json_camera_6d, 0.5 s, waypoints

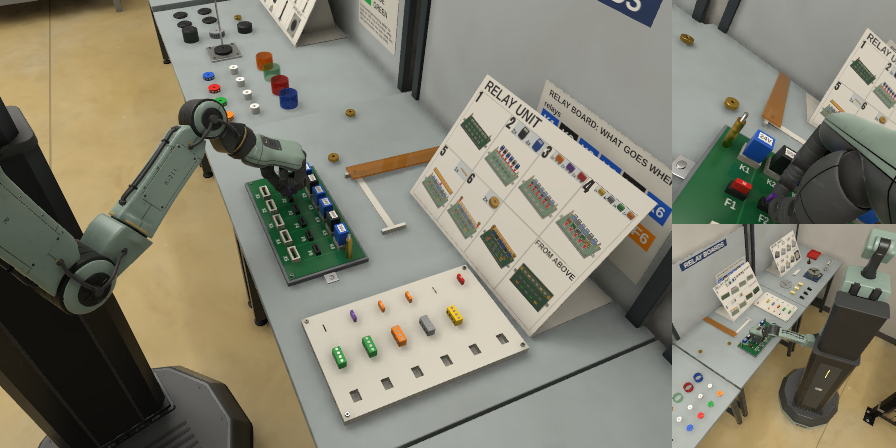R -102 -77 1122, 10 68 72, 96 -25 10, 0, tips 19 47 148, 22 66 151, 9 54 76, -13 52 67. Base. Camera 784, -1 -71 -71
{"arm": {"position": [-0.102, -0.077, 1.122], "rotation": [-0.248, -0.687, 0.682, 0.963, -0.250, 0.098], "gripper": 0.000, "thumb": [0.019, 0.047, 0.148], "index": [0.022, 0.066, 0.151], "middle": [0.009, 0.054, 0.076], "ring": [-0.013, 0.052, 0.067]}, "base": [0.000, 0.000, 0.000]}

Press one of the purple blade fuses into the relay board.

{"arm": {"position": [-0.103, -0.070, 1.129], "rotation": [-0.205, -0.693, 0.691, 0.968, -0.246, 0.040], "gripper": 0.000, "thumb": [0.024, 0.073, 0.137], "index": [0.027, 0.038, 0.138], "middle": [0.009, 0.053, 0.077], "ring": [-0.013, 0.051, 0.068]}, "base": [0.000, 0.000, 0.000]}
